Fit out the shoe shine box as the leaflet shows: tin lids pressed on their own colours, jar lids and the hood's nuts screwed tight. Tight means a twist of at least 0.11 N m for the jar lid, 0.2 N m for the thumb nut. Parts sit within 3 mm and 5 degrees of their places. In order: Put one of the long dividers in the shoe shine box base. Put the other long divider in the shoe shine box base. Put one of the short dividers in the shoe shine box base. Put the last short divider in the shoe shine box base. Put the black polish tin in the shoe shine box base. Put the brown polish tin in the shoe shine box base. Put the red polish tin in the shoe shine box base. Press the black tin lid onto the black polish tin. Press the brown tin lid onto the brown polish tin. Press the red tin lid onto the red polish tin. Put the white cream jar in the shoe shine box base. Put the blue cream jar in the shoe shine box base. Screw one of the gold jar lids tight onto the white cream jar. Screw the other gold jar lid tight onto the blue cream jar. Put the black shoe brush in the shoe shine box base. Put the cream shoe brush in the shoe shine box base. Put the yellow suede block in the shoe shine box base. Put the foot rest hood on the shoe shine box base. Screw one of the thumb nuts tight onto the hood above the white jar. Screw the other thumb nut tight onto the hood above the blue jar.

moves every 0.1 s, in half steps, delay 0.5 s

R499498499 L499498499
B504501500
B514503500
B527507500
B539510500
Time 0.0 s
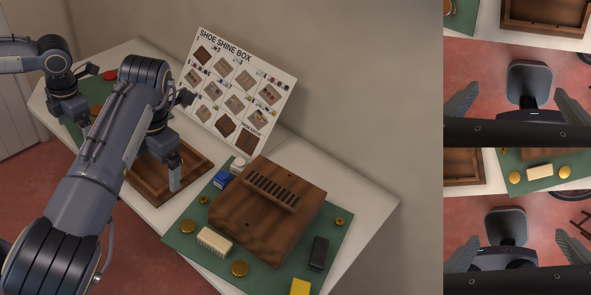C545 R476647382500600500576500435110e459603307 L418671432500600500576500435110e346601400

B549512501
B556513501
B557513500
B558513500
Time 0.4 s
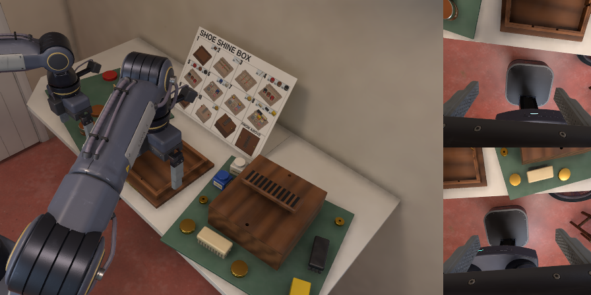C545 R478646385500600500576500435110e461603309 L419670435500600500576500435110e348601403

B552513501
B545511501
B534508500
B522505500
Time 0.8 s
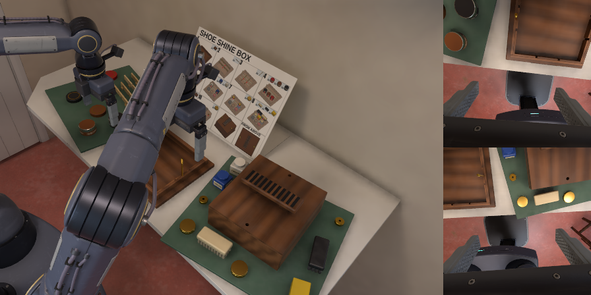C545 R488647406500600500576500435110e470603328 L430671456500600500576500435110e357601421

hold
hold
hold
hold
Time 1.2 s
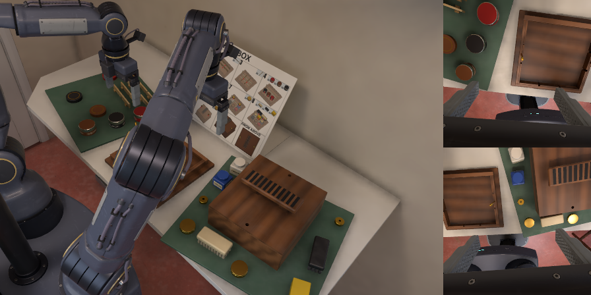C545 R498647426500600499576500435110e481603349 L440671476500600500576500435110e368601442

hold
hold
hold
R497496497 L499496499
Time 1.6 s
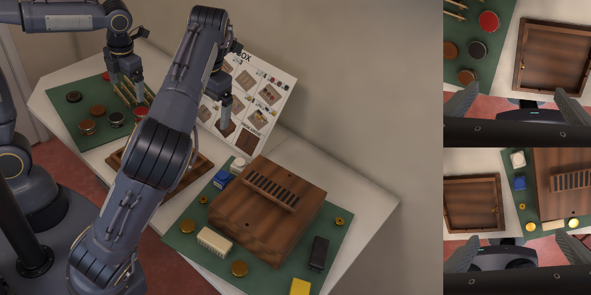C545 R500646428500600500576500435110e483603353 L441670479500600500576500435110e370601447

R499480499 L498490507500506500500
R502466493500500500470 L497482517500514500460
R513472468500502500500 L490488538500532500460
R528488440500504500500 L484500558500550500460
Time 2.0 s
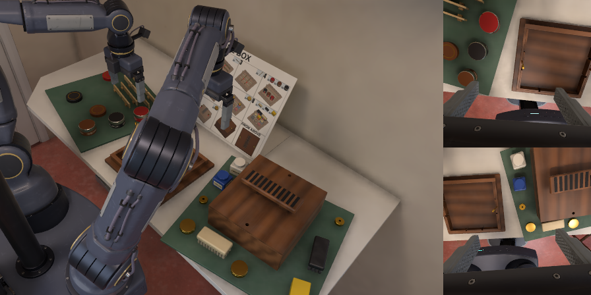C545 R500647429500600500576500435110e484603354 L442671479500600500576500435110e371601447

R537502417500506500500 L483504578500564500500
R539512409500506500500 L486504592501572499460
R538524407500506500500 L487512599501578499460
R535532413500506500500 L486522597501578499460
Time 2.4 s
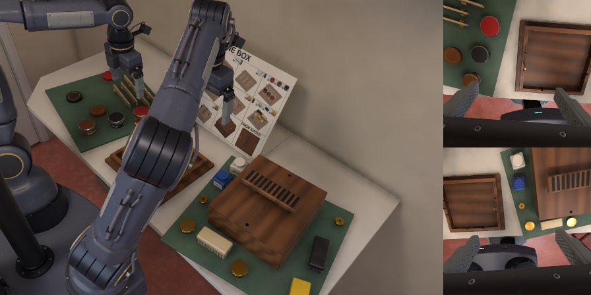C545 R501642428500600500576500435108e483603355 L441668482500600500570500429110e371601448

R534542414 L484530599503576500460
R531552417499504499500 L482536599503576500467
R524560430499506499500 L485544593501574499500
R519562445 L486556589501570499500
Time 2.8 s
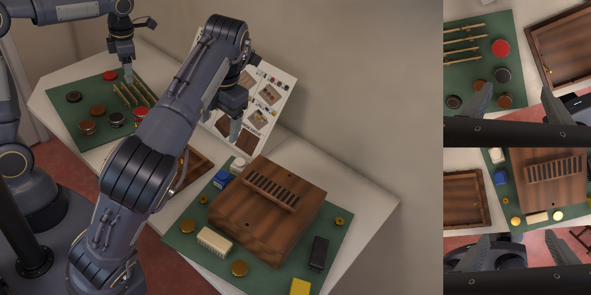C545 R509643410500600500573500432080e479602342 L438669500500600500528500404070e374604453

R515560461500502500500 L488568582503566500500
R510554473500502500500 L486572572503558500500
R505546482 L488574559501546499500
R503540486 L489576547501536499500
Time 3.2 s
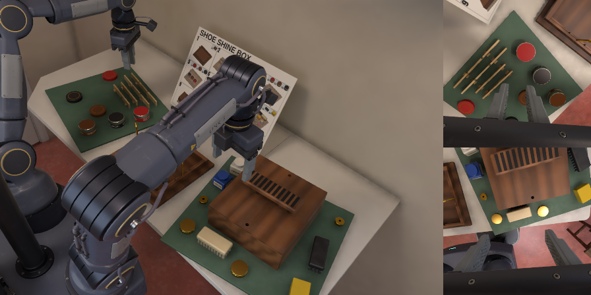C545 R517654392500600500570500429080e470601331 L434677522500600500470500405020e379610465

R502528493 L494570531501526499500
R501518496 L497562520503516500500
R500508497 L497552508501508501500
L499540501
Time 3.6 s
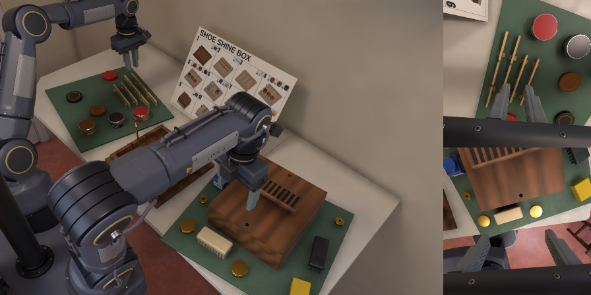C545 R520667384500600500569500428080e466601328 L432692540500600500430500429020e383621477

L500528500
L499520499
L499510499
hold
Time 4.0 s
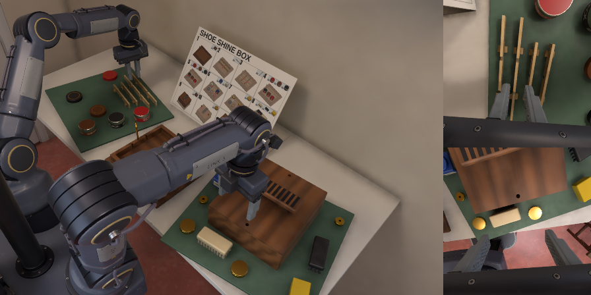C545 R520673383500600500569500428080e466601328 L430707546500600500419500442020e385629485

hold
hold
hold
hold
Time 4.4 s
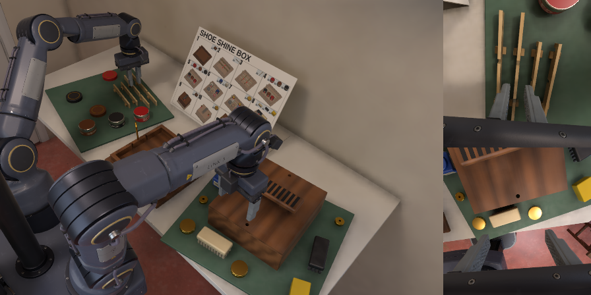C545 R520673383500600500569500428080e466601328 L430713547500600500419500442020e385631487

R497498497 L499496496
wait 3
L500510500
L500522503
L500526503
L500524500
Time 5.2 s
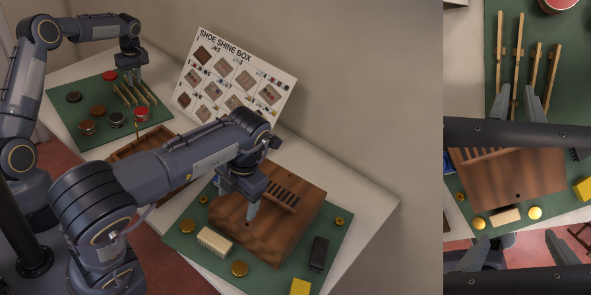C545 R520673383500600500569500428080e466601328 L430713546500600500419500442020e385631486

L499522496
L499520496
L500516497
L500510500
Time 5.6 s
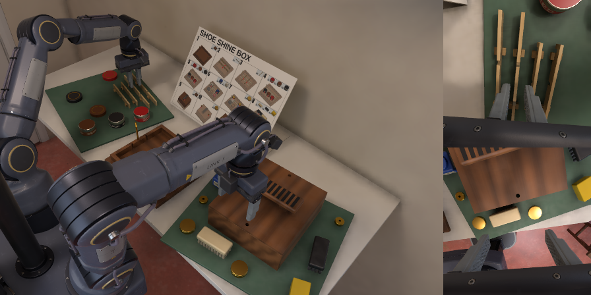C545 R520673383500600500569500428080e466601328 L430715547500600500419500442020e386633487

L499504499
hold
hold
L499498499501502499480
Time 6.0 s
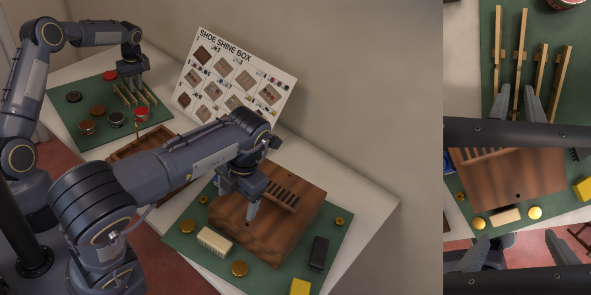C545 R520673383500600500569500428080e466601328 L431721547500600500419500442020e386634488

hold
L499498499500500500500
hold
hold
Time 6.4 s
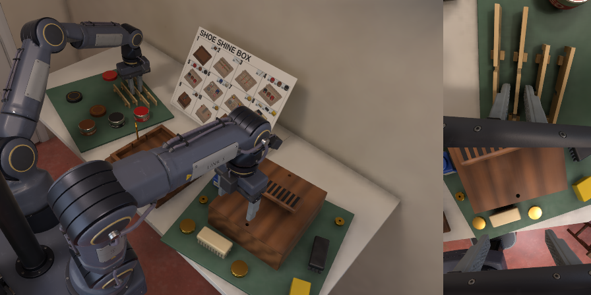C545 R520673383500600500569500428080e466601328 L431722547500600500419500442020e386635489

hold
hold
hold
L499480499
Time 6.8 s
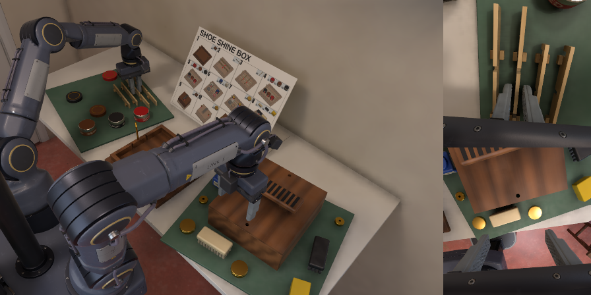C545 R520673383500600500569500428080e466601328 L431722547500600500418501442004e386635489

L500460497
L507446482500498500500
L513444462
L526446438500496500500
L538454419500494500500
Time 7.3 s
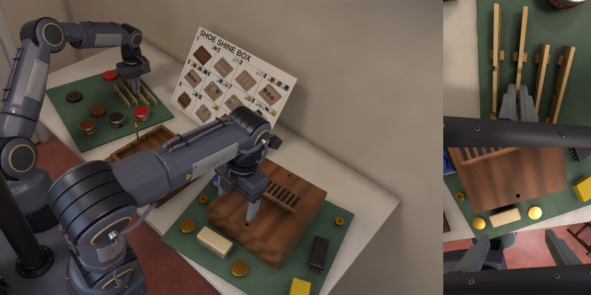C545 R520673383500600500569500428080e466601328 L431722547500600500418500442004e386635489

L542466411500494500500
L545474406499494499500
L547482404499492499500
L545490406499492501500
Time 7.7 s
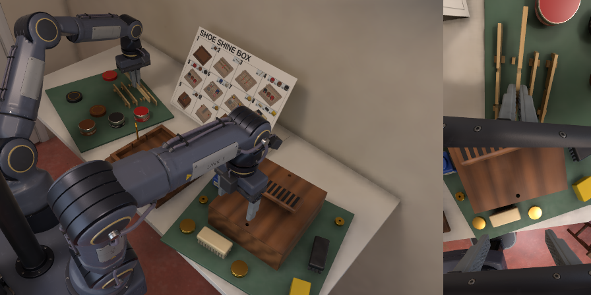C545 R520673383500600500569500428080e466601328 L433711541500600501419501441004e385629485

L545496403499494501500
L547500402500494500500
L547500399500492500500
L545500400499492499500
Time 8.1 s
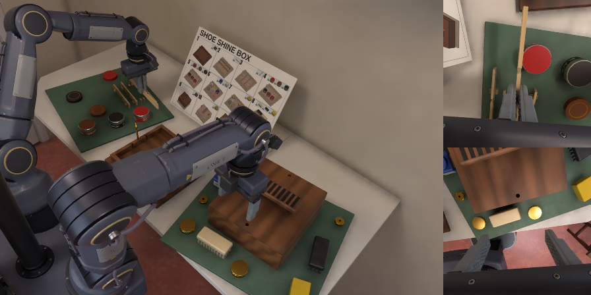C545 R520673383500600500569500428080e466601328 L443704522501600501422501437004e385619476

L544500402499494499500
L542502406500494500500
L539506411500494500500
L536510423500494500500
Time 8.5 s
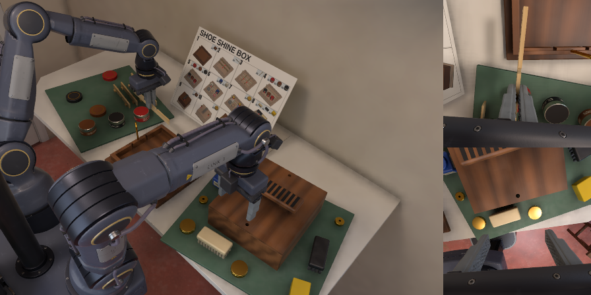C545 R520673383500600500569500428080e466601328 L454703500500600501426501433004e388614469

L531516434499496499500
L525520445499496499500
L515524461
L506530477
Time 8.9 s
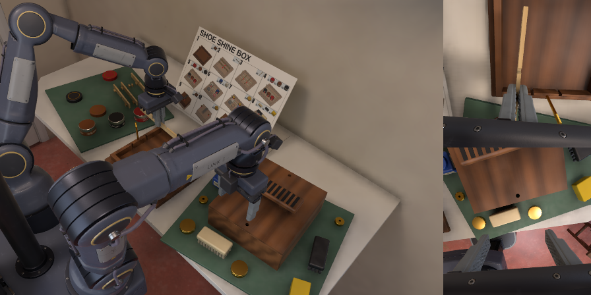C545 R520673383500600500569500428080e466601328 L463704479500600501429501429004e394611463

L500526492
L499520499
hold
L497502500
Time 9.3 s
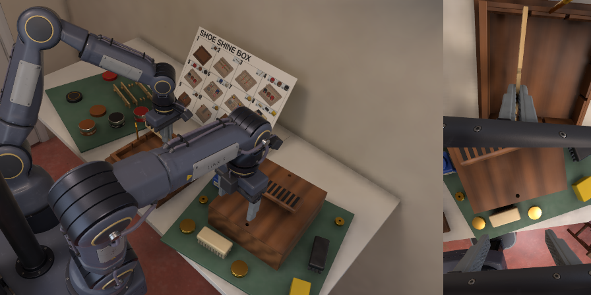C545 R520673383500600500569500428080e466601328 L470708466500600501432501427004e401612460

hold
hold
hold
hold
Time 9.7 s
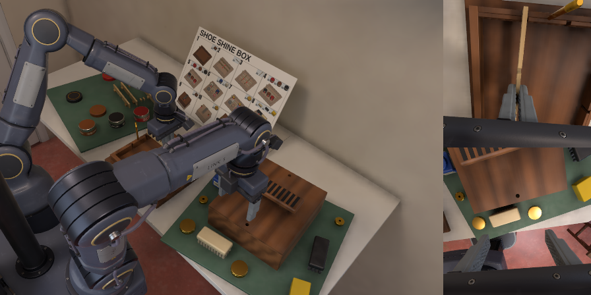C545 R520673383500600500569500428080e466601328 L471714464500600500432501427004e404613460

L496498501
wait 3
L494502500
L490502501
L491500503
hold
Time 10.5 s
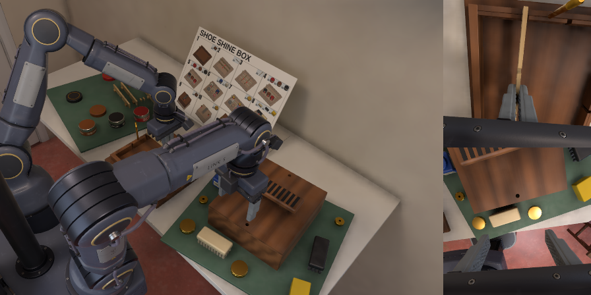C545 R520673383500600500569500428080e466601328 L471714464501600500432501427004e404613460

hold
hold
L496504493
L495508489
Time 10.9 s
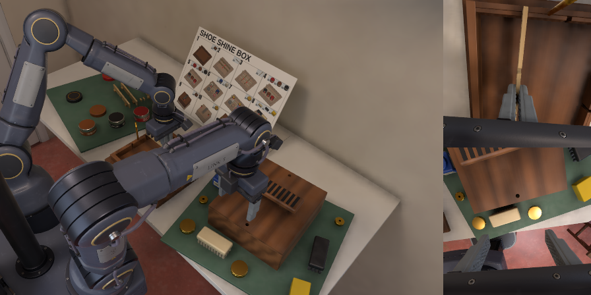C545 R520673383500600500569500428080e466601328 L470714465500600500432501427004e403613460

L494508491
L497506497
L501504504
L503504509
L499506504
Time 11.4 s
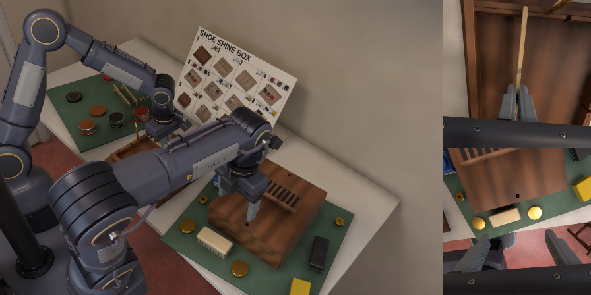C545 R520673383500600500569500428080e466601328 L469715464500600500432501427004e403613460

L492506500
L491502503
L496502507
L493502501
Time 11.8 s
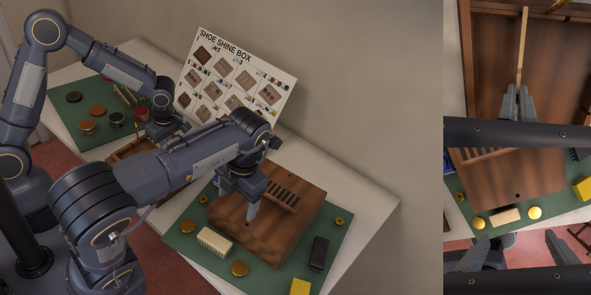C545 R520673383500600500569500428080e466601328 L469716464500600500432500427004e404613460

L489502497
L493502501
L500502503
L499500499
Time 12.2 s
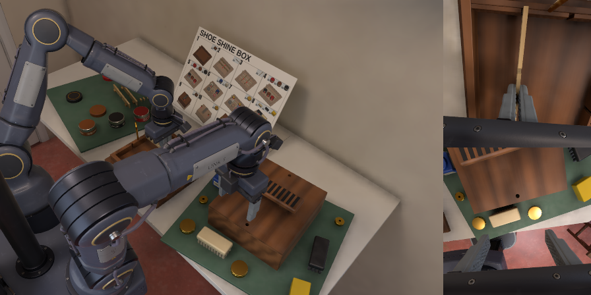C545 R520673383500600500569500428080e466601328 L469717464501600500432501427004e404613461

L496500493
L497500494
L499500496
L500500497
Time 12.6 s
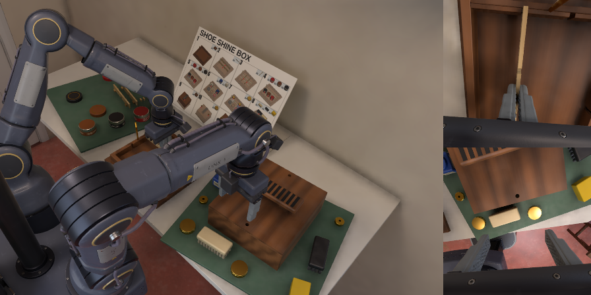C545 R520673383500600500569500428080e466601328 L469717464501600501432501427004e404613461

hold
hold
L499506499
L497512497
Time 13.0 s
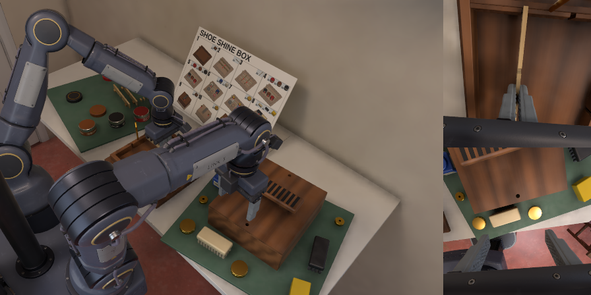C545 R520673383500600500569500428080e466601328 L469717464501600501432501427004e404614460

L497516497
L496514499
L497510500
L499508499500500500514
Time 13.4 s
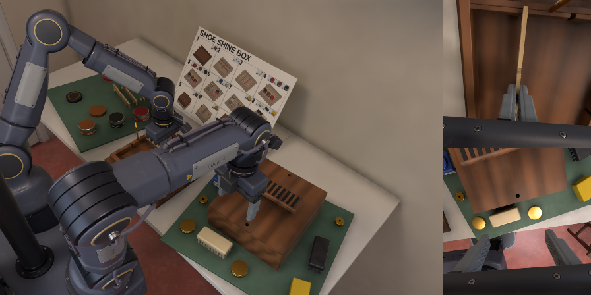C545 R520673383500600500569500428080e466601328 L469717464500600501432501427004e405614461

L499506499500500500513
hold
hold
hold
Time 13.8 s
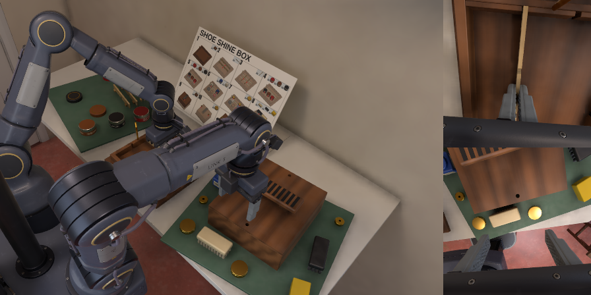C545 R520673383500600500569500428080e466601328 L469721464501600501432501427004e406615461

L497498500
hold
hold
hold
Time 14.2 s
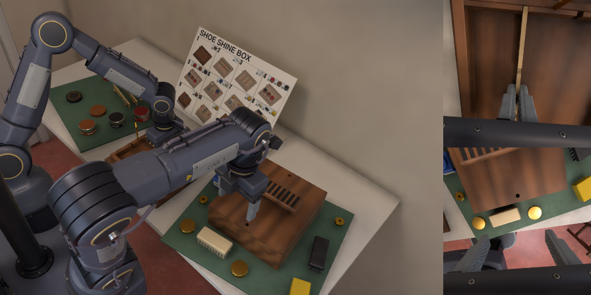C545 R520673383500600500569500428080e466601328 L469722464500600501432501427017e407615461

L499482501
L497466508500500500503
L488460531500502500500
L478462555500504500500
L469468572500504500500
L463472583500506500500
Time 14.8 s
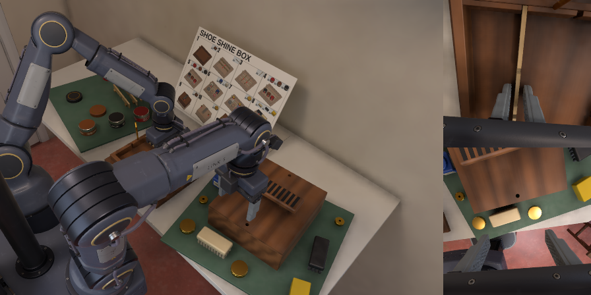C545 R520673383500600500569500428080e466601328 L469721464500600501432501427017e407615461

L462474590500506500500
L462474596500506500500
L462480596500506500500
L462488596500506500500
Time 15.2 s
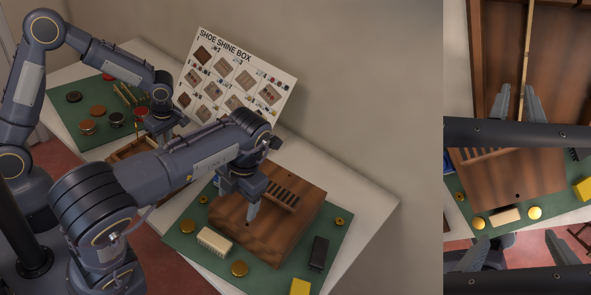C545 R520673383500600500569500428080e466601328 L466713473500600501431501428020e399613463

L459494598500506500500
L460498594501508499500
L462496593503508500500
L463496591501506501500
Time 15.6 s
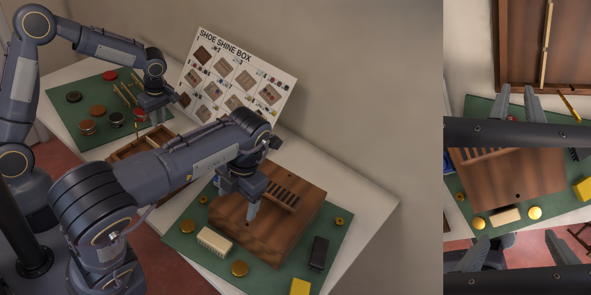C545 R520673383500600500569500428080e466601328 L458707493500600500427500431020e392615468

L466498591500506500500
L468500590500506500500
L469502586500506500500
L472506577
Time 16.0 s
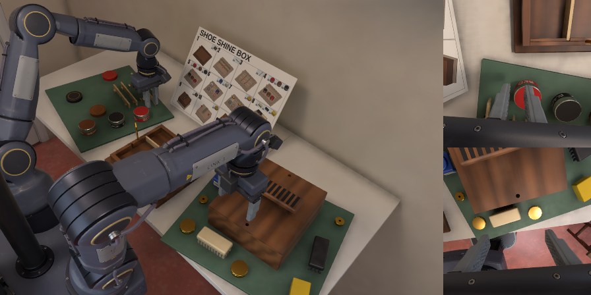C545 R520673383500600500569500428080e466601328 L450706515501600500424501435020e389619475

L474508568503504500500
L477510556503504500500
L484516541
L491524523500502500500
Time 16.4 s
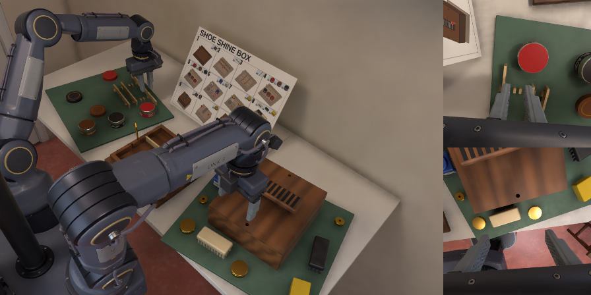C545 R520673383500600500569500428080e466601328 L443706533500600500421500439020e389625481

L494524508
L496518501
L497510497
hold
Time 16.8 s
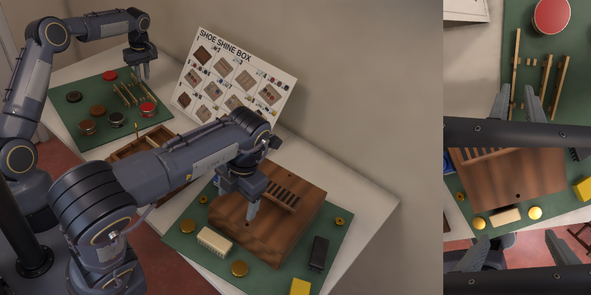C545 R520673383500600500569500428080e466601328 L438708548500600500419500441020e390634487

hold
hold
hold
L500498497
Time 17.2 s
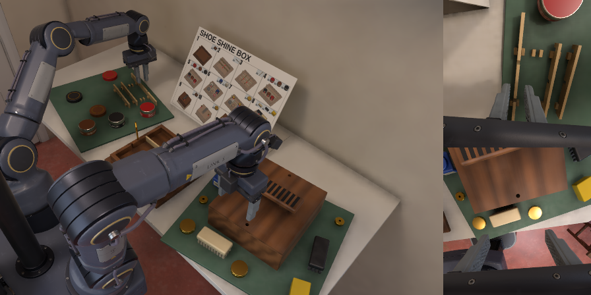C545 R520673383500600500569500428080e466601328 L436713551500600500418500442020e391638490

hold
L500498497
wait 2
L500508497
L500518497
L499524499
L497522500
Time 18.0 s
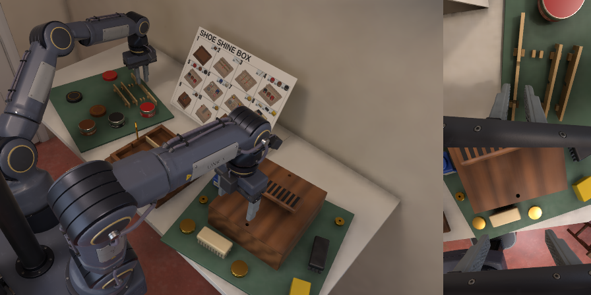C545 R520673383500600500569500428080e466601328 L437713551500600500419500442020e391638490

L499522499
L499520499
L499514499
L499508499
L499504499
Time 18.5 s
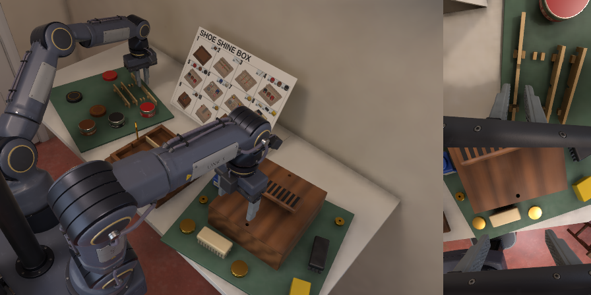C545 R520673383500600500569500428080e466601328 L437717551500600500419500442020e391639490

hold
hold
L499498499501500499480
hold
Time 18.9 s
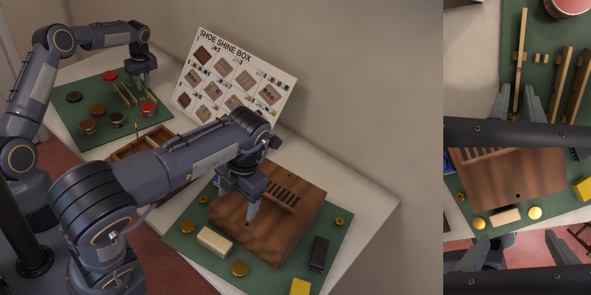C545 R520673383500600500569500428080e466601328 L437722551500600500419500442020e391640491

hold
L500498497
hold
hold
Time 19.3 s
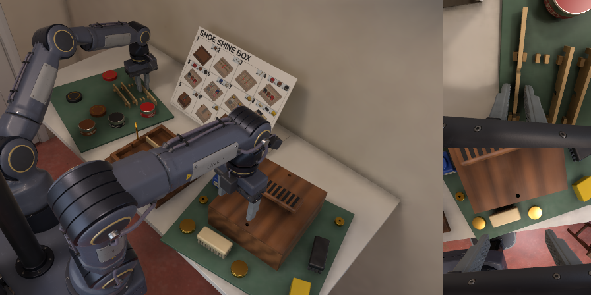C545 R520673383500600500569500428080e466601328 L437722551500600500419500442020e391641491

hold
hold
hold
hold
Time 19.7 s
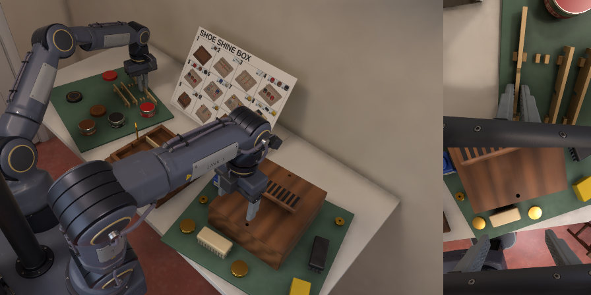C545 R520673383500600500569500428080e466601328 L437722551501600500419501442005e391640491

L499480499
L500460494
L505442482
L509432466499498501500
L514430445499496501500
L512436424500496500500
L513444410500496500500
